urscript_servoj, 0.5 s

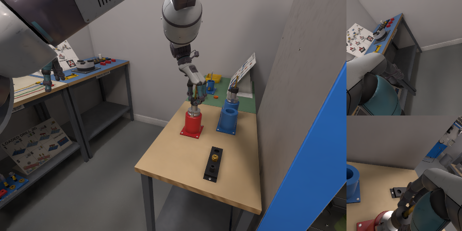R joints -11 131 -12 88 120 -80 157, 498 -738 187, 0 0 -100, -95 -32 0, 29, tips 15 32 152, 35 82 155, 9 81 154. L joints 132 19 -101 122 64 -85 106, 589 -116 273, 0 0 -100, -100 0 0, 119, tips 21 13 152, 30 -130 154, 6 -130 154. Torso joints 459. Base. Camera -214 -482 538, 84 -18 -51, -20 -98 2
servoj([-0.1837, 2.2794, -0.2118, 1.5317, 2.0998, -1.4028, 2.7424]) # right
rq_move(192) # right
set_thumb([0.015, 0.032, 0.152]) # right
set_index([0.035, 0.082, 0.155]) # right
set_middle([0.009, 0.081, 0.154]) # right
servoj([2.3044, 0.3352, -1.7713, 2.1261, 1.1184, -1.4898, 1.8441]) # left
rq_move(0) # left
set_thumb([0.021, 0.013, 0.152]) # left
set_index([0.030, -0.130, 0.154]) # left
set_middle([0.006, -0.130, 0.154]) # left
set_torso([0.459])
set_base([0.000, 0.000, 0.0000])

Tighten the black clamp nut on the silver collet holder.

servoj([-0.1841, 2.2775, -0.2092, 1.5242, 2.1080, -1.4077, 2.7448]) # right
rq_move(185) # right
set_thumb([0.013, 0.030, 0.152]) # right
set_index([0.035, 0.083, 0.154]) # right
set_middle([0.008, 0.083, 0.155]) # right
